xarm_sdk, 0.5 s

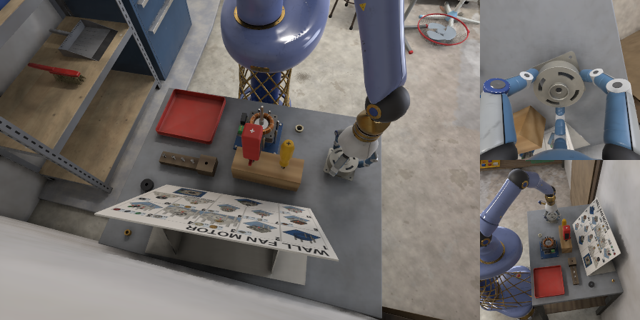R 447 327 44, 1 1 -100, 88 48 1, 72, tips 0 -45 146, 37 21 146, -38 22 146. Base. Camera 800 142 688, -41 -14 -90, -23 97 -5
arm.set_servo_cartesian([446.9, 326.8, 44.4, 179.4, -0.1, 118.7])
arm.set_gripper_position(430)
arm.move_thumb(0.0, -45.3, 146.3)
arm.move_index(36.6, 21.3, 146.1)
arm.move_middle(-38.2, 22.3, 146.3)
base.move(0.0, 0.0, 0.0)

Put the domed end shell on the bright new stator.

arm.set_servo_cartesian([438.5, 283.4, 90.5, 179.4, -0.6, 120.0])
arm.set_gripper_position(342)
arm.move_thumb(0.0, -28.9, 143.2)
arm.move_index(17.0, 9.7, 140.5)
arm.move_middle(-17.4, 10.0, 140.7)
base.move(-0.1, 0.0, 0.0)
